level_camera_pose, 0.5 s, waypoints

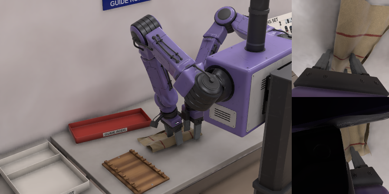R 178 998 1576, 1 100 -1, -51 1 86, 61. L 101 994 1529, 18 98 11, -51 0 86, 60. Base. Camera 1815, -1 46 89, 100 2 0
R544749644501600499449501586061 L525748632518598511449500586060 B500500500

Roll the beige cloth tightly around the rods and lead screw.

R545750644501600499449501586056 L525749632518598511449499586055
